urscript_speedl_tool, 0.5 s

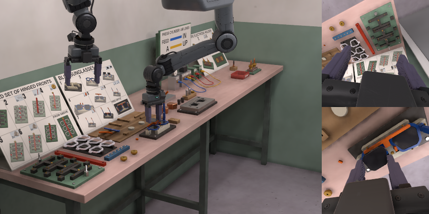R -38 705 2074, -1 100 0, 79 0 62, 46. L -274 409 1623, -10 99 10, -90 -5 -44, 94. Base. Camera 776, 0 30 95, 100 1 0

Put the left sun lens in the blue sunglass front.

speedl(in_tool([-0.014, -0.003, 0.033, 0.00, 0.00, 0.00]), a=5) # right
rq_move(135) # right
speedl(in_tool([0.000, 0.000, 0.000, 0.00, 0.00, 0.00]), a=5) # left
rq_move(0) # left
set_base([0.000, 0.000, 0.000])
